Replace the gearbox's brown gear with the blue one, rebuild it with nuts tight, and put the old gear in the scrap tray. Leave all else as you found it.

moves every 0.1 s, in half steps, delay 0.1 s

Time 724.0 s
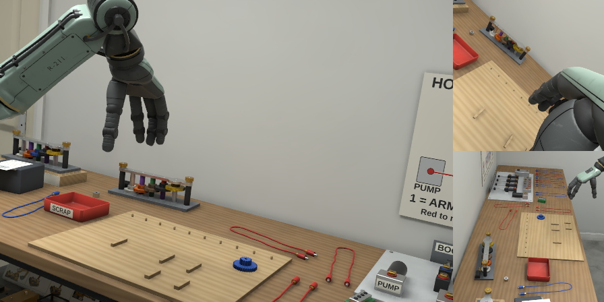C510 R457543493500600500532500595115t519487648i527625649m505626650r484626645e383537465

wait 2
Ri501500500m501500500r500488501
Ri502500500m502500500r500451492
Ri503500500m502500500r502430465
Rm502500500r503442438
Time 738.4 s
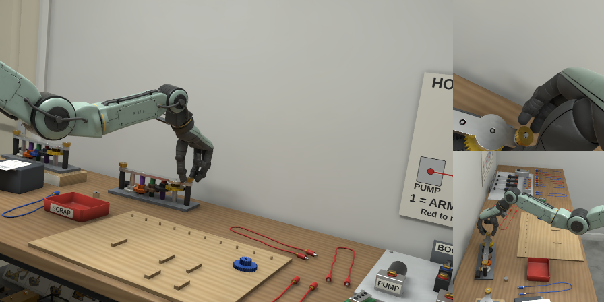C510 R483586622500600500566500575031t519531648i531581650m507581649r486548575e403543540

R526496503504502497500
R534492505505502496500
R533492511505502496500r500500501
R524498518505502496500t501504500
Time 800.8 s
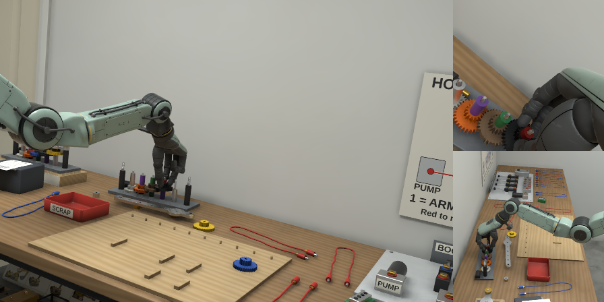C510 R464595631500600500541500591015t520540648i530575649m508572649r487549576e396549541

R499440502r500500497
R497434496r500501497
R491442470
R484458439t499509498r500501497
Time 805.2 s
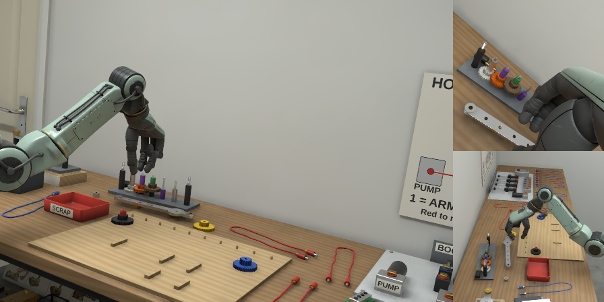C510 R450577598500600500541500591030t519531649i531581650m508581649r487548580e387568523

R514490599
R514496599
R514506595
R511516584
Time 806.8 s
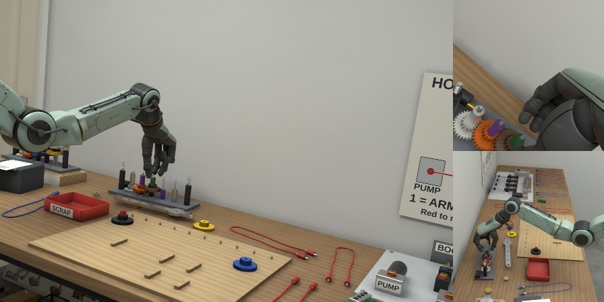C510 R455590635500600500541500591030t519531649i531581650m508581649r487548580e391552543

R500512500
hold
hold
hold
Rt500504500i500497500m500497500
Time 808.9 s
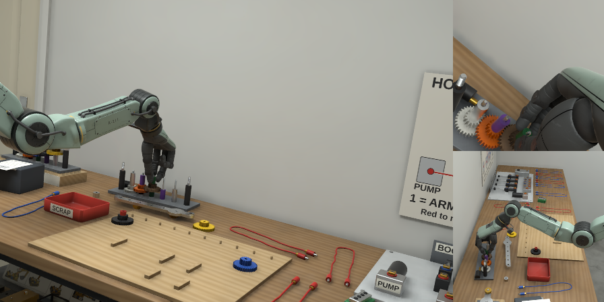C510 R455592635500600500541500591007t520543649i531569650m508569649r487548575e391553542

R500438500i499497499r500501497
R482448492
R451474478i499496499r500501497
R428504465499500502500
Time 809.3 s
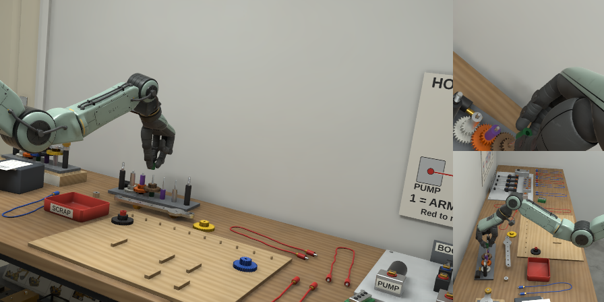C510 R452581633501600501541499591006t520544649i531569650m508569649r487549571e391552543

R421524461r500501497
R423538462
R427550462
R436560467r500502499
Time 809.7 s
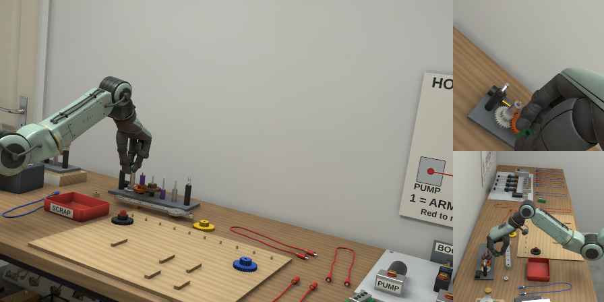C510 R435587625501600501541499591006t520544649i531569650m508570649r487550568e380565535

R446568473
R462566482
R478556490
R491542495
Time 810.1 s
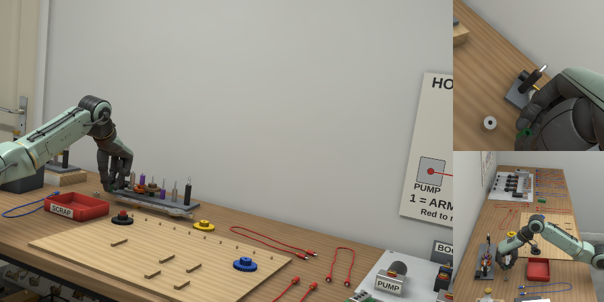C510 R425601620500600501541499591006t520544649i531569650m508569649r487552567e370575526

R498530499
R500518500
hold
hold
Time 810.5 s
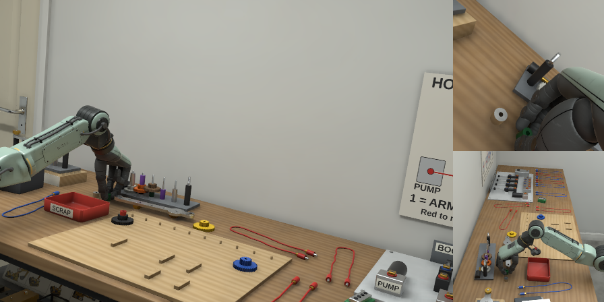C510 R424606620500600501541500591006t520544649i531569650m508569649r487552567e368576524

hold
Rt500507498i499496499m500497499
Rt500502500i500499500m500499500
Rt500499500i500501500m500501500
hold
Rt500499500i500501500m500501500
Ri500501500m500501500
Rt500497500i500503500m500503500
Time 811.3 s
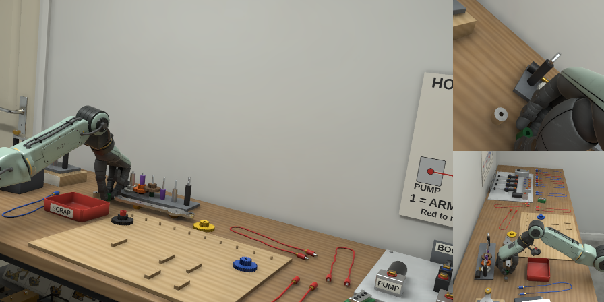C510 R424607620500600500541500591010t520542649i531571650m508571650r487552567e368577524

Rt500492500i500507500m500508500r500498503
Rt500490500i500509500m500510500r500497507
Rt500491500i500509500m500509500r500497508
Ri500505500m500504500r500498507
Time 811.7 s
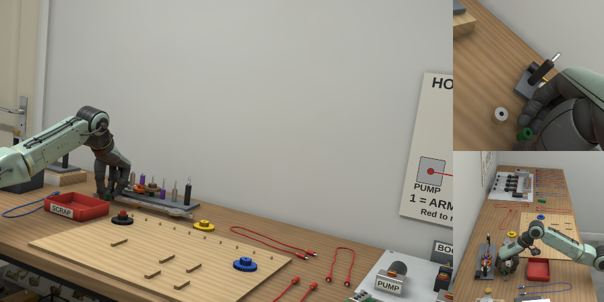C510 R424607620500600500541500591024t520535649i531577650m508579650r487550571e368577524

Rr500499505
Rr500500504
hold
R500496500
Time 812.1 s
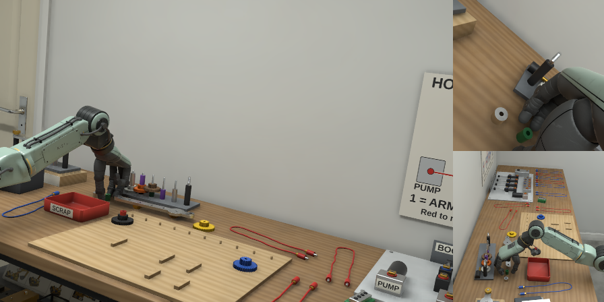C510 R424607620500600500541500591033t520530649i531582650m508583650r487548579e368577524

R500478500
R502456501
R512432507
R529418514
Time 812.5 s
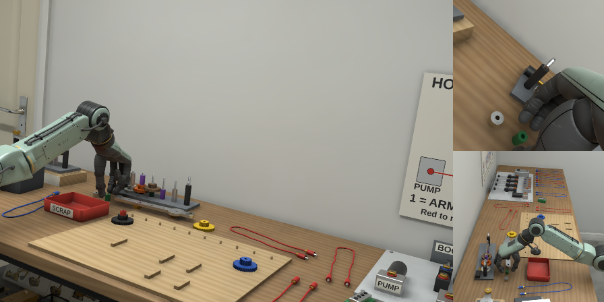C510 R425602620500600501541499591033t520530649i531582650m508583650r487548580e369576525

R548420524
R565432531
R577446538
R582458543
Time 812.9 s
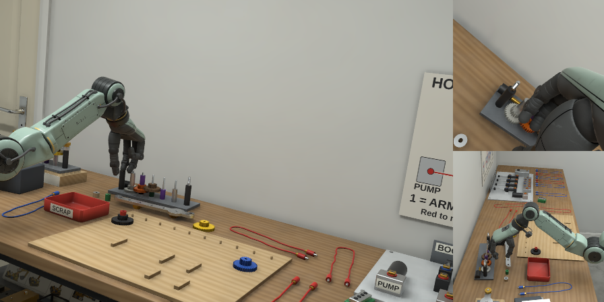C510 R435585625500600500541500591033t520530649i531582650m508583650r487548580e379566535

R579474539
R570490534
R548506524
R526514512
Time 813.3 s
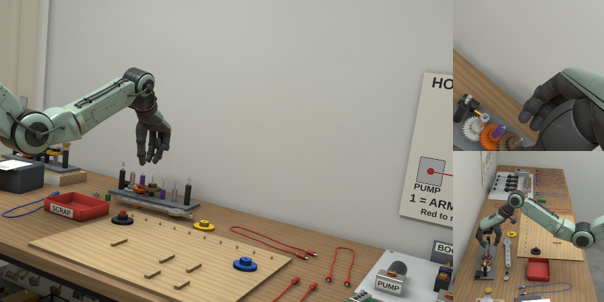C510 R452579633499600500540501591033t520530649i531582650m508583650r487548580e391551544

R509512505
hold
hold
R498524499
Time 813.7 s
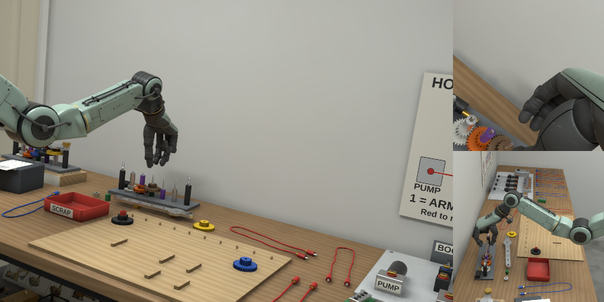C510 R455580635500600500541500591033t520530649i531582650m508583650r487548580e393549544

R498546499
R498560499
R500564500
R500550500
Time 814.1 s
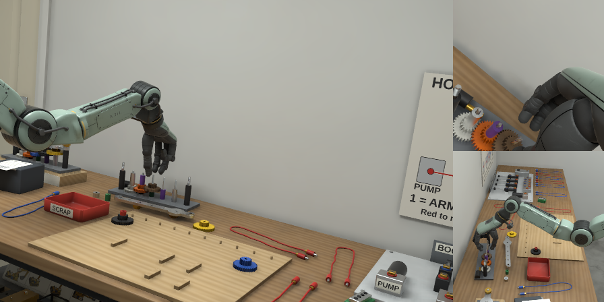C510 R455589635500600500541500591033t520530649i531582650m508583650r487548580e391552543

R500532500
R498516499
hold
R500500500
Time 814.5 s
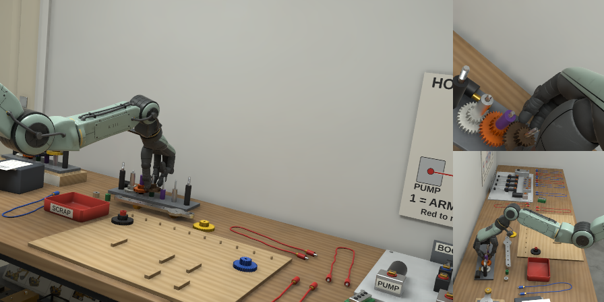C510 R455597635500600500541500591033t520530649i531582650m508583650r487548580e391553542

hold
Rt500503500i500498500m500499500
Rt500507500i500494500m500495500
hold
Rt500506500i500494500m500495500
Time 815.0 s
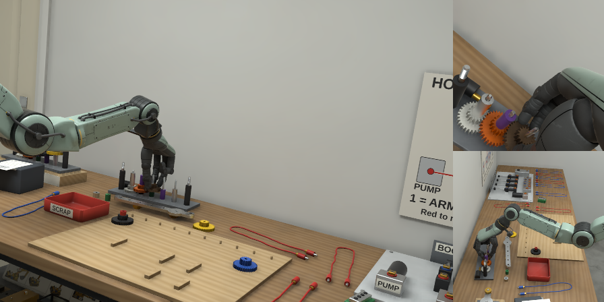C510 R455597635500600500541500591026t520534649i531579650m508580650r487548580e391553542

Rt500501499i500499499m500495500
Ri499499499m500495500
Rm500495500
Ri500499500m500495500
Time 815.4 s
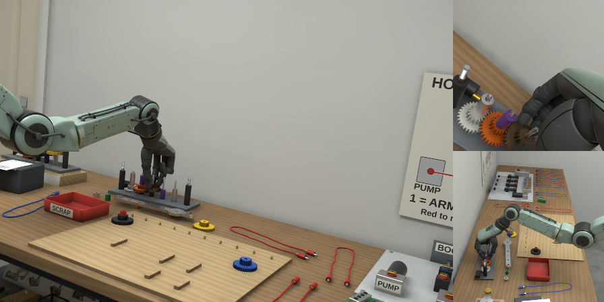C510 R455597635500600500541500591022t519535649i531578650m508574650r487548580e391553542

Rm499500500
Rt500504499i500499500m500499499r500500499
R500496500t500507498i499497499m500498498r500500496
R500480500t500505499i499498499
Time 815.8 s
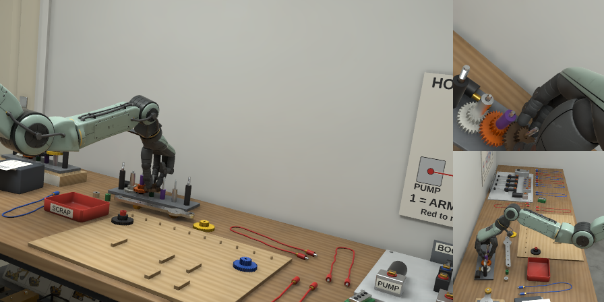C510 R455597635500600500541500591019t520537648i531577650m508573650r487548579e391553542

R500460500m500497499r500500496
R500446500r500500497
R500436500r500500497
R499426497r500501497
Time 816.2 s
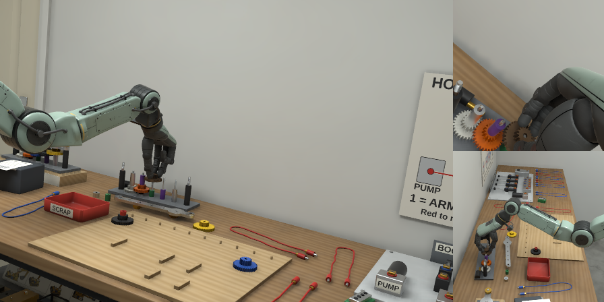C510 R455588635500600501541499591017t520538648i530575649m508573650r487549574e391552543

R501424487
R504448452t500504499i500499500m500496499r500501498
R507478417t500505499r500501497
R510498398t500507499i500498500m499495498
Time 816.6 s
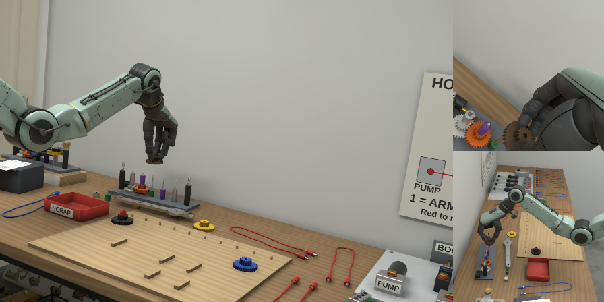C510 R455574628501600501541499591017t520538648i530575649m508572650r487550571e393551542

R509504396t500508498i500498500r500501498
R508512397t500509497i500497499m499494497r500501498
R507516399i500496499
R508520397t500509498i499495499m500493498
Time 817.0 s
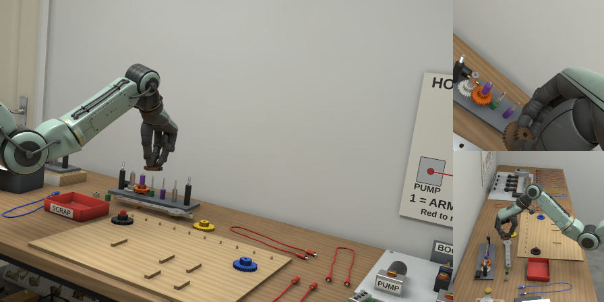C510 R457575605501600501541499591014t520540648i530574649m507572649r487551568e392561529

R508524397
R509528400
R508532402t500510497
R507538404
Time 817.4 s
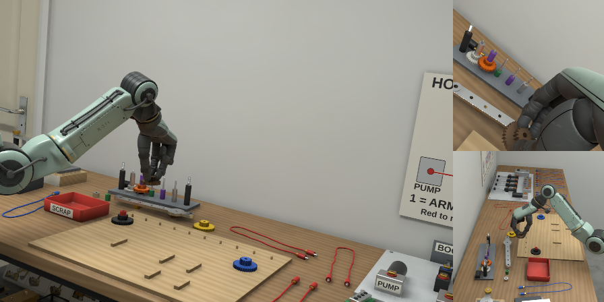C510 R459580583501600501541499591014t520539648i530574649m508571650r487551567e390569516

R507546408
R508556415
R507562429t499508498i500497499m500495498
R504562452t499507498m500496498
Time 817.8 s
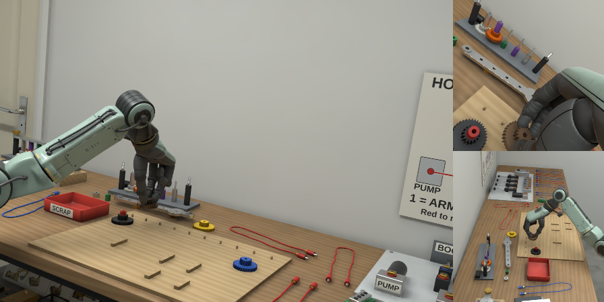C510 R461591563500600501541499591014t520539648i530574649m508571650r487551567e385576505

R502556476t499506498
R500540491
R499526497
R500512500
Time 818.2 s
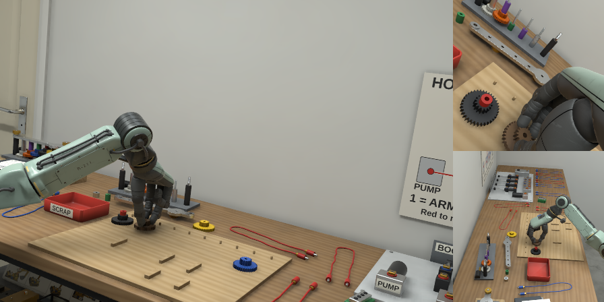C510 R461602558500600501541500591014t520539648i531573649m508571650r487551567e380579500

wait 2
Rt500504499i500499499m500498499
Rt500501500i500501500m500499500
Rt500499500m500501500
hold
Rt500499500i500501500m500501500
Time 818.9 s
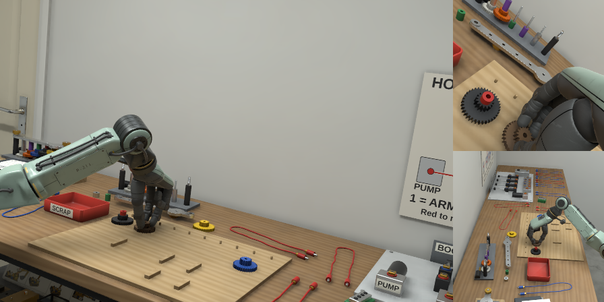C510 R461603558500600500541500591017t520537648i531574649m508572650r487551567e380580500

Rt500499500i500502500m500502500
Rt500495500i500505500m500506500r500500501
Rt500491500i500507501m500511500r500498506
Rt500493500m500508500r500499506
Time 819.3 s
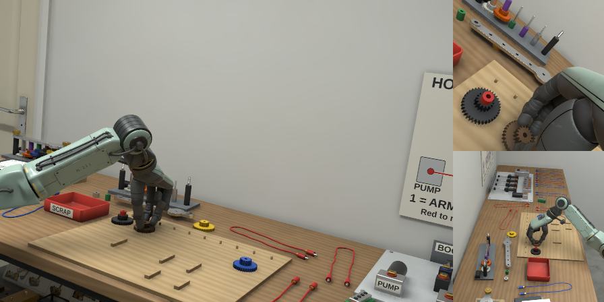C510 R461603558500600500541500591024t520534648i531578649m508576650r487551568e380580500

Rt500497500r500499507
Rr500499506
Rr500499505
R500488500r500499503
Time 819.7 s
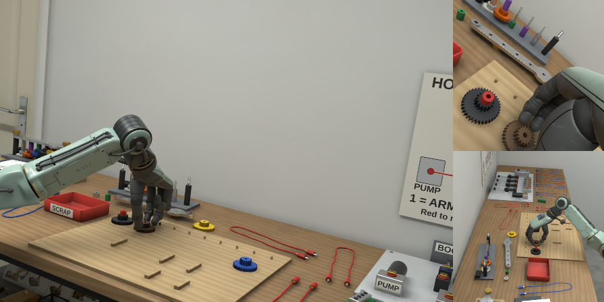C510 R461603558500600500541500591034t520529648i531582650m508582650r487549577e380580500

R500466500
R511446492r500500501
R527436480500502500500
R549440465
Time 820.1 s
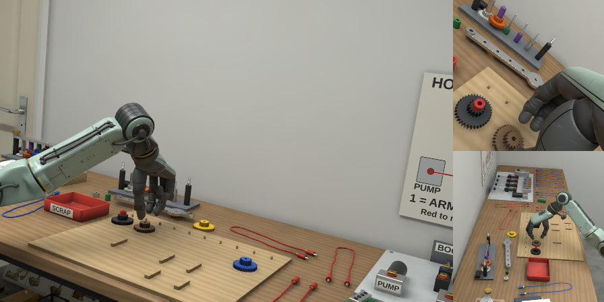C510 R463594557500600501541499591034t520529648i531582650m508582650r487548579e383578500

R571458450499502502500
R582474442499502502500
R585482441500502500500
R585488441
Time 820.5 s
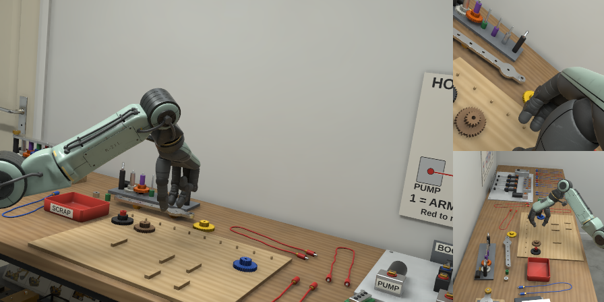C510 R479586546499600500542500591034t520529648i531582650m508582650r487549579e396571499

R583490441498502499500
R584494439498504499500
R586498440
R583502441
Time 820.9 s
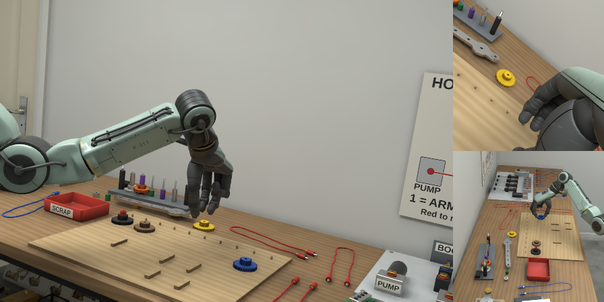C510 R498584532499600500544501590034t520529648i531582650m508582650r487549579e409561494

R581506444499502497500
R574512449
R563518455500502496500
R555524462
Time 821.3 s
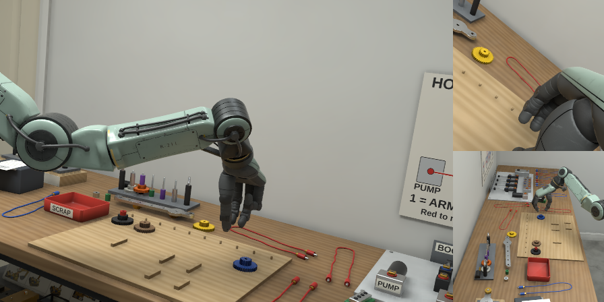C510 R515586520499600500544501590034t520529648i531582650m508582650r487549579e421547488

R537526475499502497500
R517524489
R505516498
hold
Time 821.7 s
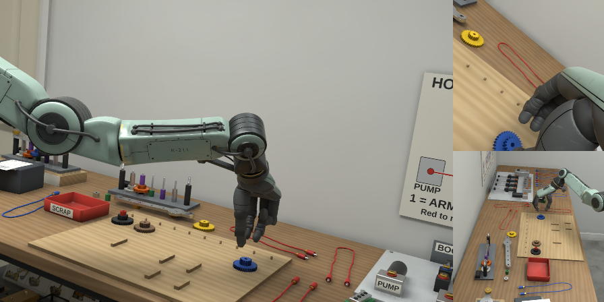C510 R522592515499600500545500589034t520529648i531582650m508582650r487549579e427538485

hold
hold
R503514499500504500500
R503530499500506500500
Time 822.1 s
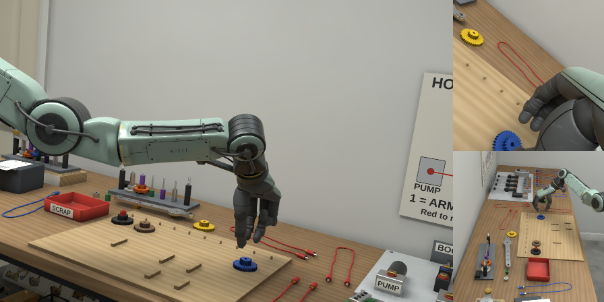C510 R522592515500600500546500589034t520529648i531582650m508582650r487549579e427539485

R501540498
R500542500
R500534500
R500522500
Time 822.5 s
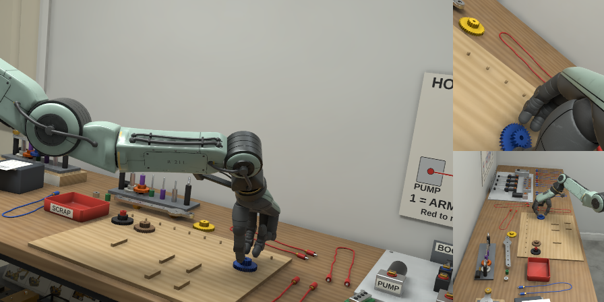C510 R522601515500600500548500588034t520529648i531582650m508582650r487549579e427539485

R500510500
hold
hold
Ri500498500m500498500
Rt500504501i500494500m500495500
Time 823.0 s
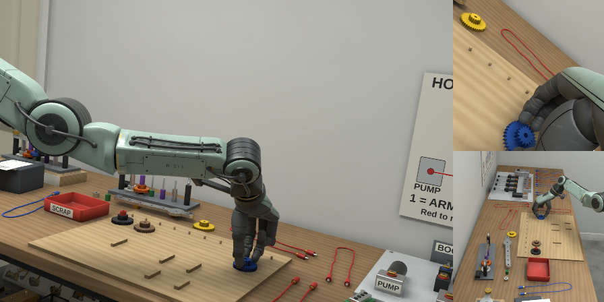C510 R522603515500600500548500588034t520529648i531582650m508582650r487549579e427539485

hold
Rt500504500i500494500m501495500
Rt500506500i500494500m501495500
Ri500497500m500495500
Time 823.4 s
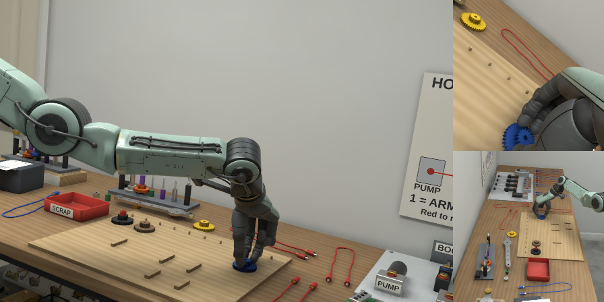C510 R522603515500600500548500588023t520533649i531575650m508576650r487549579e427539485

Rt499500500i500500499m500495500
Rt500498500m500498500
Rt500506498i500496499m500498499
Rt501512497i499493499m500498498r500500496
